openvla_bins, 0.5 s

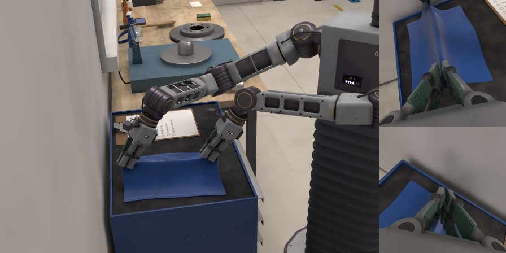R -208 116 1651, -47 86 21, -41 -43 81, 4. L 64 88 1657, -52 76 40, -7 -50 86, 8. Camera 993, -5 -86 -50

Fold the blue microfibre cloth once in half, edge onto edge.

126 88 77 129 146 138 5 123 103 58 130 146 138 17
